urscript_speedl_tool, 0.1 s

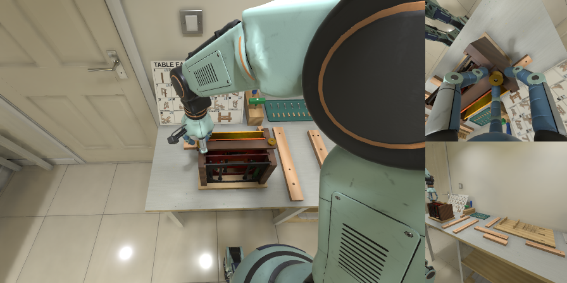R -42 511 326, 1 100 -1, -30 2 95, 34, tips 0 -25 146, 22 13 147, -22 12 147. Base. Camera 742, 0 84 55, 100 0 0

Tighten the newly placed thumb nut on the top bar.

speedl(in_tool([-0.013, 0.006, 0.000, 0.00, -0.02, -1.05]), a=5)
rq_move(193)
set_thumb([0.000, 0.000, 0.000])
set_index([0.000, 0.000, 0.000])
set_middle([0.000, 0.000, 0.000])
set_base([0.000, 0.000, 0.00])
